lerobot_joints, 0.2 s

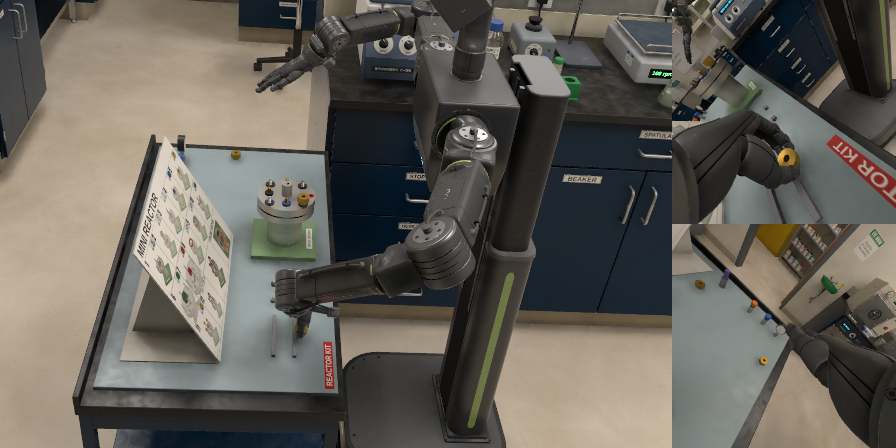R joints 94 99 -95 133 66 -60 39, 408 -369 209, 0 -1 -100, 100 1 0, 23, tips 46 87 62, 23 120 82, 4 125 90, -15 122 82, -33 103 72. L joints 90 76 -123 100 128 -54 -99, 374 327 38, 0 0 -100, 15 99 0, 18, tips 12 -23 104, 20 -52 106, 4 -54 105, -8 -34 48, -18 -34 43. Torso joints 730. Base. Camera 452 1534 1146, -8 -82 -57, -100 4 8
{"right_j1.pos": 94.4, "right_j2.pos": 99.2, "right_j3.pos": -94.9, "right_j4.pos": 132.7, "right_j5.pos": 66.2, "right_j6.pos": -59.9, "right_j7.pos": 39.3, "right_grip.pos": 29, "right_thumb_x.pos": 46.1, "right_thumb_y.pos": 87.2, "right_thumb_z.pos": 62.1, "right_index_x.pos": 22.7, "right_index_y.pos": 120.4, "right_index_z.pos": 81.5, "right_middle_x.pos": 3.5, "right_middle_y.pos": 125.4, "right_middle_z.pos": 90.0, "right_ring_x.pos": -14.9, "right_ring_y.pos": 122.0, "right_ring_z.pos": 82.0, "right_little_x.pos": -33.2, "right_little_y.pos": 103.1, "right_little_z.pos": 71.7, "left_j1.pos": 90.4, "left_j2.pos": 76.0, "left_j3.pos": -123.5, "left_j4.pos": 100.3, "left_j5.pos": 128.4, "left_j6.pos": -54.3, "left_j7.pos": -98.6, "left_grip.pos": 23, "left_thumb_x.pos": 12.4, "left_thumb_y.pos": -22.6, "left_thumb_z.pos": 104.4, "left_index_x.pos": 19.7, "left_index_y.pos": -52.3, "left_index_z.pos": 105.8, "left_middle_x.pos": 4.5, "left_middle_y.pos": -54.4, "left_middle_z.pos": 105.1, "left_ring_x.pos": -8.2, "left_ring_y.pos": -34.3, "left_ring_z.pos": 48.0, "left_little_x.pos": -18.2, "left_little_y.pos": -34.5, "left_little_z.pos": 43.4, "t1.pos": 730.0, "forward.pos": 0.0, "left.pos": 0.0, "turn_left.pos": 0.0}

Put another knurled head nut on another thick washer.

{"right_j1.pos": 94.4, "right_j2.pos": 99.2, "right_j3.pos": -94.9, "right_j4.pos": 132.7, "right_j5.pos": 66.2, "right_j6.pos": -59.9, "right_j7.pos": 39.3, "right_grip.pos": 29, "right_thumb_x.pos": 46.1, "right_thumb_y.pos": 87.1, "right_thumb_z.pos": 62.1, "right_index_x.pos": 22.8, "right_index_y.pos": 120.4, "right_index_z.pos": 81.6, "right_middle_x.pos": 3.5, "right_middle_y.pos": 129.1, "right_middle_z.pos": 85.2, "right_ring_x.pos": -15.0, "right_ring_y.pos": 122.0, "right_ring_z.pos": 82.0, "right_little_x.pos": -33.7, "right_little_y.pos": 102.2, "right_little_z.pos": 72.0, "left_j1.pos": 94.6, "left_j2.pos": 77.6, "left_j3.pos": -122.4, "left_j4.pos": 108.5, "left_j5.pos": 123.3, "left_j6.pos": -49.3, "left_j7.pos": -81.2, "left_grip.pos": 4, "left_thumb_x.pos": 13.8, "left_thumb_y.pos": -41.6, "left_thumb_z.pos": 98.4, "left_index_x.pos": 18.2, "left_index_y.pos": -42.5, "left_index_z.pos": 102.8, "left_middle_x.pos": 4.9, "left_middle_y.pos": -46.0, "left_middle_z.pos": 101.6, "left_ring_x.pos": -8.2, "left_ring_y.pos": -34.5, "left_ring_z.pos": 47.9, "left_little_x.pos": -17.7, "left_little_y.pos": -33.9, "left_little_z.pos": 43.8, "t1.pos": 730.0, "forward.pos": 0.0, "left.pos": -0.1, "turn_left.pos": 0.0}
